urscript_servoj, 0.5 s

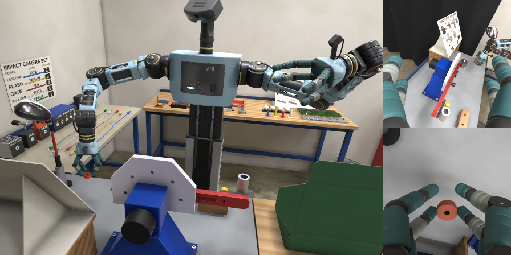R joints 48 72 -67 99 71 -70 -84, 455 -388 936, 10 -2 -99, -38 92 -6, 20, tips 18 -18 131, 19 18 131, -19 21 132, -19 -21 132. L joints 65 64 -27 79 129 -81 54, 542 303 1379, 39 -87 -30, -87 -45 20, 112, tips 18 66 131, 19 -66 131, -19 -66 131, -19 66 131. Torso joints 823. Base. Camera 1203 191 1513, -90 -19 -39, -22 97 4
servoj([0.8338, 1.2579, -1.1775, 1.7298, 1.2339, -1.2153, -1.4729]) # right
rq_move(209) # right
set_thumb([0.018, -0.018, 0.131]) # right
set_index([0.019, 0.018, 0.131]) # right
set_middle([-0.019, 0.021, 0.132]) # right
set_ring([-0.019, -0.021, 0.132]) # right
servoj([1.1308, 1.1196, -0.4760, 1.3792, 2.2488, -1.4067, 0.9372]) # left
rq_move(0) # left
set_thumb([0.018, 0.066, 0.131]) # left
set_index([0.019, -0.066, 0.131]) # left
set_middle([-0.019, -0.066, 0.131]) # left
set_ring([-0.019, 0.066, 0.131]) # left
set_torso([0.823])
set_base([0.000, 0.000, 0.0000])

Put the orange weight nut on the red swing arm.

servoj([1.0510, 1.1456, -1.0936, 1.6608, 1.5933, -1.4148, -1.9712]) # right
rq_move(208) # right
set_index([0.019, 0.019, 0.131]) # right
set_middle([-0.019, 0.010, 0.128]) # right
set_ring([-0.019, -0.010, 0.128]) # right
servoj([1.1276, 1.1189, -0.4764, 1.3773, 2.2487, -1.4050, 0.9337]) # left
set_index([0.019, -0.066, 0.130]) # left
set_middle([-0.019, -0.067, 0.131]) # left
set_torso([0.824])
set_base([0.000, 0.000, 0.0004])
